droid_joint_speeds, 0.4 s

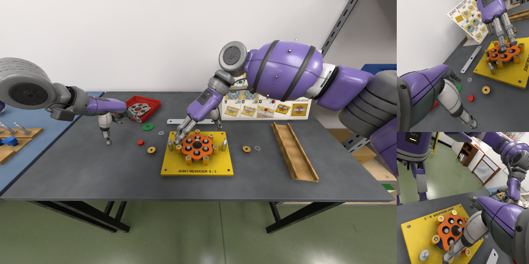R joints 119 28 -87 84 122 -78 -68, 486 -14 110, 2 -1 -100, -52 86 -2, 96, tips 25 -17 121, 27 143 98, 4 133 117, -10 35 63. L joints 144 74 -115 120 85 -50 17, 488 238 117, 0 0 -100, -85 53 0, 69, tips 15 10 123, 15 -105 124, 6 -43 74, -10 -40 66. Torso joints 385. Base. Head 0 45. Camera 182 0 417, 71 0 -71, 0 -100 0

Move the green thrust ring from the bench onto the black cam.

[0.00, 0.09, 0.00, 0.07, -0.02, 0.05, 0.08, 0.00, 0.000, 0.000, 0.000, 0.000, 0.000, 0.000, 0.000, 0.000, 0.000, 0.000, 0.000, 0.000, -0.05, -0.07, 0.00, -0.10, 0.01, 0.05, -0.03, 0.39, 0.000, -0.030, 0.005, 0.000, 0.016, 0.005, 0.000, 0.000, 0.000, 0.000, 0.000, 0.000, 0.000, 0.000, 0.000, 0.000, 0.00, 0.00]
